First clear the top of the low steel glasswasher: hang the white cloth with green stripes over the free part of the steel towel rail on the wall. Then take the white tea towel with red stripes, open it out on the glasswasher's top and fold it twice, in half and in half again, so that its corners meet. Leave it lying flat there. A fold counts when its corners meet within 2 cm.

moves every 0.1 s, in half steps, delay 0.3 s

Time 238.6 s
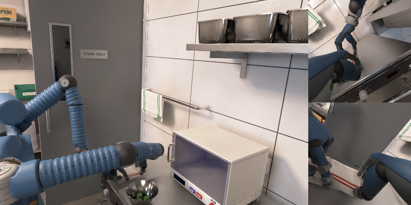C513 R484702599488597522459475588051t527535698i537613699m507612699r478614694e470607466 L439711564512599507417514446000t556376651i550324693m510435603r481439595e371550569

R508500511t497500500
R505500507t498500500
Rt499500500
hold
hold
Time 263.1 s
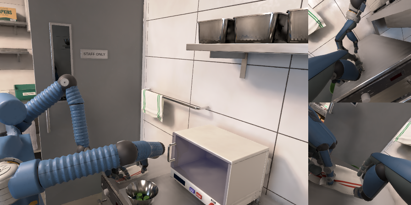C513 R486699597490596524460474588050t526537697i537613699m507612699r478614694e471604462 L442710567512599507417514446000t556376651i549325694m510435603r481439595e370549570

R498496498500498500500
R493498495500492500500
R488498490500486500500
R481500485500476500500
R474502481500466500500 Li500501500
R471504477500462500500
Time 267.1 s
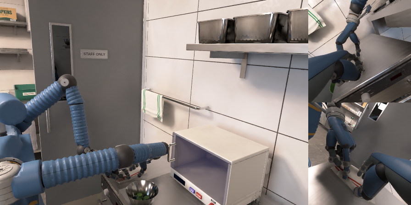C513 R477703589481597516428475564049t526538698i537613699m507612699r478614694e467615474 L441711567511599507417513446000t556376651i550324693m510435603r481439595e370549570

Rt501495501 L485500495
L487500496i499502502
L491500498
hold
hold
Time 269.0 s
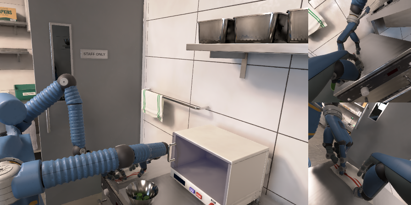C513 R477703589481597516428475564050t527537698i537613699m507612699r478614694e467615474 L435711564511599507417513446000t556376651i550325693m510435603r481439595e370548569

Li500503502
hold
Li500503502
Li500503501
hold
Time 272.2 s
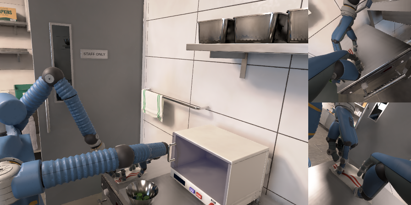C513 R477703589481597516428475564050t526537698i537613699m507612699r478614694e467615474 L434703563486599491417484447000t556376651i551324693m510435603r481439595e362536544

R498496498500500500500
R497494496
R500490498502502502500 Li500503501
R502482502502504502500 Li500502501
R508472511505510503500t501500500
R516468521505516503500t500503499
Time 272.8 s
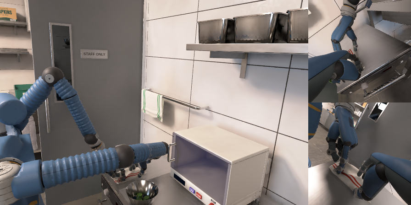C513 R477703589481597516428475564053t526533699i537613699m507612699r478614694e467614473 L434703563486599491417484447000t556376651i550326694m510435603r481439595e361536544

R524474530507524505500t500504499 Li500501500
R532482538509532504500
R537488542511536506500
R540488545511536506500
R535488544511534506500
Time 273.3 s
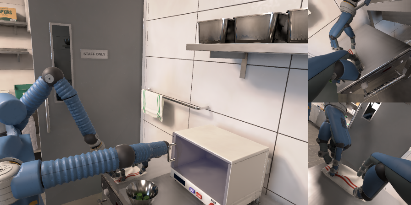C513 R482698594481595523438470573051t527536698i537613699m507612699r478614694e468613471 L434703562486599491417484447000t556376651i550325693m510435603r481439595e361536544

R531490541511532504500
R524492530509526502500 Li500501500
R518494521506518501500t500501500
R509494513506512501500
R501496506504506499500 Li500501501
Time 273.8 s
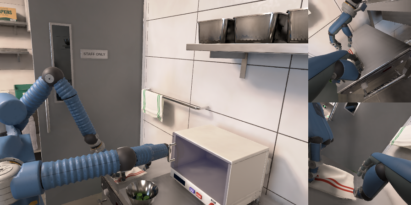C513 R490696605483593534460462584050t527536698i537613699m507612699r478614694e470615468 L434703562486599491417483447000t556376651i550325693m510435603r481439595e361536544

hold
Li500501501
hold
hold
hold
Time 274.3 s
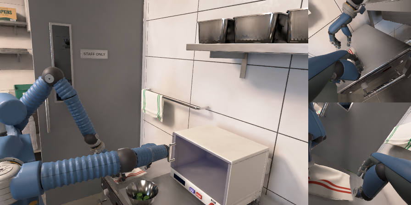C513 R492696606485592537465460585050t527537698i537613699m507612699r478614694e470615466 L434703562486599491417483447000t556376651i550325694m510435603r481439595e361536544

hold
R494498501 Li501500500
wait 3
R498496500
hold
hold
Re492502520
Re487488527
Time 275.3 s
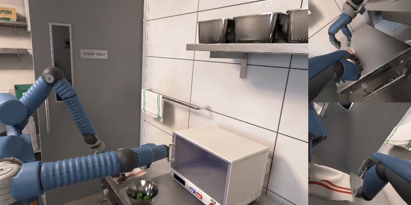C513 R492696607485592537465460585050t527537698i537613699m507612699r478614694e470615466 L434703562486599491417483447000t556376651i550325693m510435603r481439595e361536544

Re484480534
Re483480536
Re481480538 Li499500500
Re479480539
Re478482541
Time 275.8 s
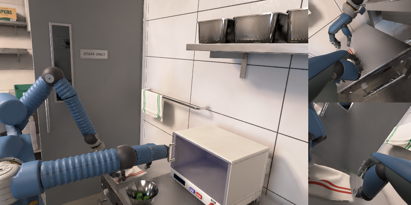C513 R492696607485592537465460585050t527537698i537613699m507612699r478614694e469610469 L434703562486599491417484447000t556376651i551324693m510435603r481439595e361536544

Re478486543
Re474486546
Re473486546 Le520518478
Re472488544
Re471490547 Li501500500
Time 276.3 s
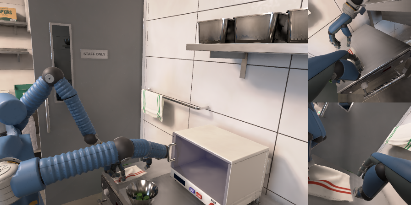C513 R492696607485591537465459584050t527537698i537613699m507612699r478614694e465603475 L434703562486599491417483447000t556376651i550324693m510435603r481439595e361536544

Re469494549
Re469498549
Re469500549
Re472506544 Le519518474
hold
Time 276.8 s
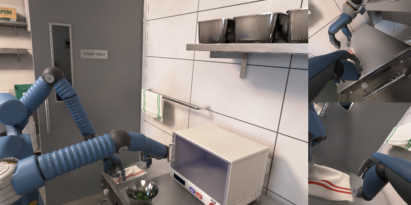C513 R492696607484591538465459584050t527537698i537613699m507612699r478614694e459597483 L434703562486599491417483447000t556376651i550324693m510435603r481439595e361536545

hold
hold
hold
hold
R500496500501500496500 Li499501500
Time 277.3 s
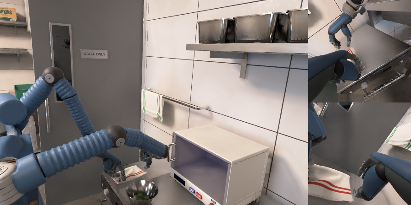C513 R492696607485592537465460585050t527537698i537613699m507612699r478614694e456595487 L434703562486599491417483447000t556376651i551324693m510435603r481439595e361536545

R504496501502500491500
R509494504505500483500
R516494507507500476500
R520492510512498467500
R524492509513498463500
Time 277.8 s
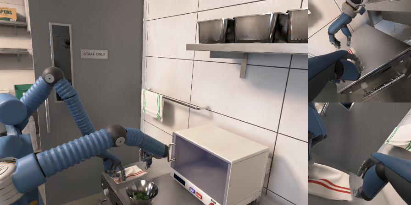C513 R493696607489592538463461584050t527537698i537613699m507612699r478614694e456594487 L434703562486599491417483447000t556376651i550324693m510435603r481439595e361536545

R525492511515498460500
R527492511513498461500
R529492513515498460500e511504484
R527492513515498460500 Le519518474
R527496513515498460500 Li500501501
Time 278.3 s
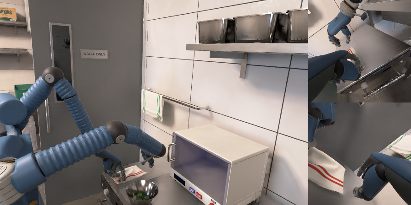C513 R501694611517586547450466580050t527537698i537613699m507612699r478614694e457588482 L434703562486599491417483447000t556376651i550324693m510435603r481439595e361536545

R527498511515498460500 L484514501
R524498509513498465500e534544465
R522498510512498469500e537554462 Le521518471
R514498507510498478500e535560460
R511498504507498484500e534566465 Li500501501
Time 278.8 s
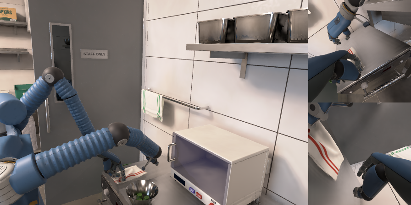C513 R509693614540573555441475576050t527537698i537613699m507612699r478614694e462590474 L434703562486599491417483447000t556376651i550324693m510435603r481439595e361536545

R506496501
Li500501500
hold
hold
hold
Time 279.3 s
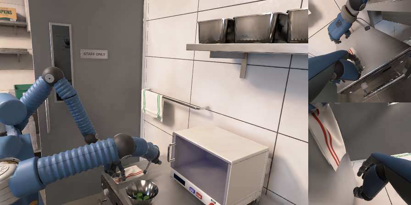C513 R512693615548566558437479575050t527537698i537613699m507612699r478614694e468599466 L434703562486599491417484447000t556376651i550325694m510435603r481439595e361536545

R495494497 L484508501e516516466
R491490496e504512497 L484500501e509510465
R486484491500502502500 L484486503e498498492
R479482486499502504500 L486474503500500502500e486488554
R473480479494502511500e494474501 L490464502502500500500e476478607
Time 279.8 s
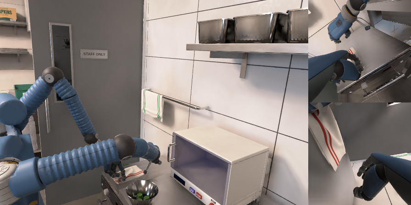C513 R512692615547566559437479575050t527537698i537613699m507612699r478614694e469599465 L434703562485598490417482447000t556376651i550324693m510435603r481439595e361536541

R469482476489502518500e484456513 L494464501502500498500i500499500e476480615
R467486468483502526500e469436531 L498470502503500495500e485488578
R466492460480504533500e457426549 L502478502503500493500e493496546
R467494456476506535500e447426562 L502484502503500493500e498500529
R469494455473506538500e444438568 L500486502503500493500e499502527
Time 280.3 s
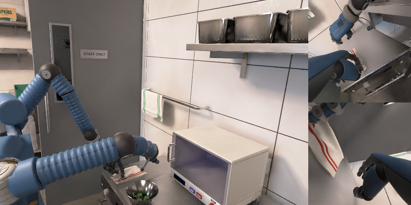C513 R506689610541573554441476577050t527537698i537613699m507612699r478614694e468592462 L433696563486599492417484446000t556376651i550324693m510435603r481439595e355531550

R469494457471506538500e447452570 L498488502503500493500e500502533
R469496457471508538500e452468567 L501488504504500491500e502504538
R467498458471508538500e459482561 L501488504504500491500e500506543
R467500458473508538500e466498556 L502488502504500491500e501508545
R472498461474506534500 L500488502503500493500e501508545
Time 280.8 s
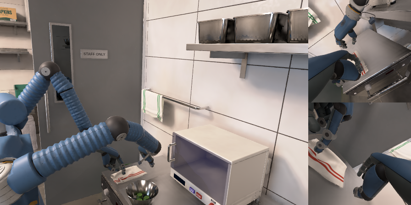C513 R498690599519590539451474584050t527537698i537613699m507612699r478614694e458577471 L434693564492600496416491446000t556376651i550324693m510435603r481439595e352530555

R475500466477504529500 L502488502503500493500e502508542
R481500475482504522500 L500492502e506508529
R484500483489502515500 L498494502
R490498490493502507500 L498498500500500500500
hold
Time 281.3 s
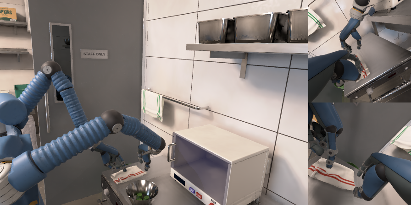C513 R491691590496597522461478590050t527537698i537613699m507612699r478614694e453575479 L435690565498600499416498446000t556376651i550324693m510435603r481439595e351530564

L498498498
hold
hold
Lt500503504i499501500m500500501
Lt498524524i496503502m500504517r500503508
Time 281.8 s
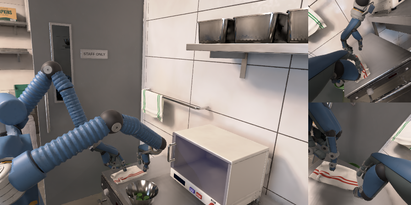C513 R490691589492598519463479591050t527537698i537613699m507612699r478614694e452575480 L435690565498600499416498446000t556376651i550324693m510435603r481439595e351530564

Lt489569547i491506504m499484563r500502543
Lt481609543i489511505m498433588r498468585
Lt480600521i492508503m498399569r497412585
Lt482566500i496502501m498419529r497391548
Lt488536493m499461503
Lm500487499r500472498
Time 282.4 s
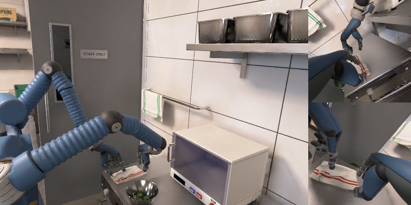C513 R490691589492598519463479591050t527537698i537613699m507612699r478614694e452575480 L435691565498600499416497446075t542465702i539333698m508396687r480427667e351530564

Lr500494498
Lm500497500
Lt500501500
hold
hold
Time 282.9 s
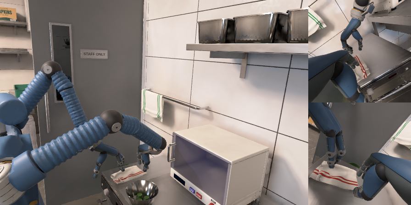C513 R490691589492598519463479590050t527537698i537613699m507612699r478614694e452575480 L435690565498600499416498446153t527517696i537332698m507333699r478332694e351530564

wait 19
Rr500499500 Lt500497501i500503501m500501500r500501500
R497496496t500508500i500492500m500491500r500491500 L498496500500502500500t500484502i500513501m500509500r500510500
R498496492500502500500t500503500i500499500m500499500r500495500 L500496502500506500500t500482502i500516501m500512500r500512500
R499496486498504500500t501512498i500494499m500497499r500495500 L501496506500510498500i500511500m500512500r500512500
R500494482498508500500t500503500i500496500m500496500r500496500 L504498507500514498500t500490500i500511500m500512500r500512500
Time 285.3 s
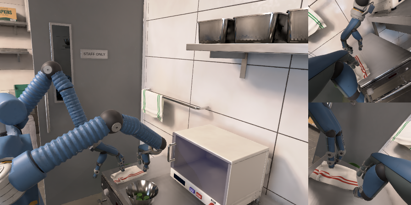C513 R490691589492598519463479590046t527539698i537611700m507610699r478611694e452575480 L435690565498600499416497446149t527512698i537339700m507335699r478335694e351530564

R501494475498510498500i500497501m500496501 L506498509500518498500t500490499i500512500m500512500r500512500
R502494471496510499500t499500501i500497501m500496501 L508496511500520498500t500489500i500511500m500512500r500512500
R502494469496510499500t500506499i500496499m500499499 L508496511500522498500t500489500i500511500m500512500r500512500
R502494469496510499500t501518496i499489497m500495498 L508496511500522498500t500489500i500512500m500512500r500512500
R502492469496512499500t500501500i500498500m500499500 L508496511500522498500t500491500i500512500m500512500r500512500
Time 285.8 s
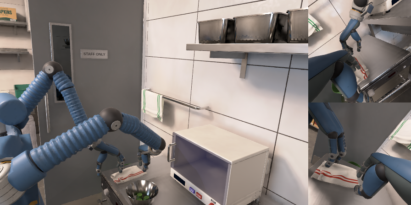C513 R490691585494598518468481593034t527545698i537605700m507604700r478604694e452570476 L437690566498600499410498456106t527490698i537360700m507356699r478356693e350531571

R502492467496510499500t500504499i500497500m500497500 L508494511502520498500t500491500i500512500m500512500r500512500
R502492467496510501500t499490502i500505501m500502501 L508494511502520498500t500491500i500512500m500512500r500512500
R502494469496510501500 L508496511500522498500t500491500i500512500m500512500r500512500
R502494469496512501500 L508498511500522498500t500491500i500513500m500512500r500512500
R502494469494512499500t500498501 L508496511500522498500t500491500i500513500m500512500r500512500
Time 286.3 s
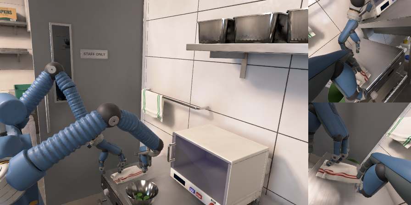C513 R491690577496599516477484596021t527553696i537599699m507601699r478604694e451564471 L439690569499600500404499473071t527475698i537380700m507376700r478376694e348533581

R502494469494510499500 L508494511500522498500t500490500i500507500m500512500r500512500
R502494469496510499500 L508494511500522498500t500490500i500506500m500510500r500505500
R502494469496510499500e492490502 L508498511500522498500t500489500m500505500r500505500
R502494469496510499500 L508498509500520498500t500498499i500503499r500503500
R500494471496510499500 L510498510500520498500t500489497i500508498m500504499
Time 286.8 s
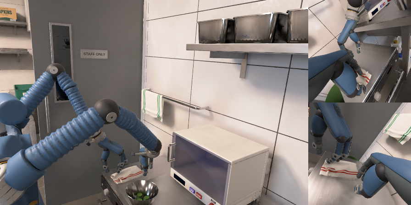C513 R492689570498599513486487598030t526547698i537603699m507603699r478604694e450559466 L442690571499600500400499491039t527460698i537396700m507395700r478394694e346535589

R499494474496508501500 L512498508500520498500t500498500i500502500m500501500
R497496476496508501500 L516500507500522498500t500489498i500505499m500503499
R498496478496506501500 L518504507500522498500t501484496i500507498m500504498
R496498480498506500500 L518506507500522498500t499502501i500496501m500499501
R494498481498506500500 L518506507500522498500t499509503
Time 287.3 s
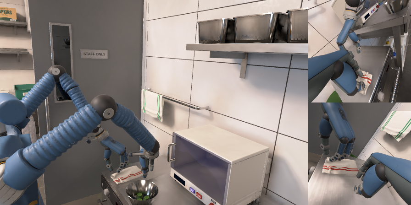C513 R493689564499599511493489599030t526547698i537603699m507603699r478604694e448554463 L445690573500600500400500509023t527450697i537402699m507399699r478397694e345538596

R494498481498506500500 L518504507500520498500t499511503m500497501
R494496481498506500500 L518504507500520500500i500498500
R494498479498506500500 L520504506500520500500
R494498481498506500500 L519506504500522498500
R494498481498506500500 L519506504500522498500
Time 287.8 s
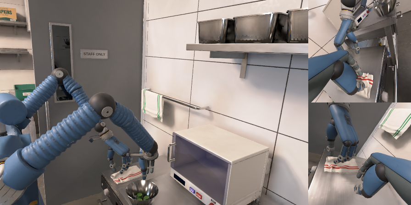C513 R492689560499600509499491600030t526547698i537603699m507603699r478604694e447552460 L449692575499600500404500526027t526452698i537398700m507398699r478397694e348543601

R494498481498506498500 L517506505500522498500
R494496481 L520504506500520498500
R494498481498504500500 L520504506500520498500
R496498480498506500500 L520506506500520498500
R494500479496506501500 L518506507500522500500e530534506
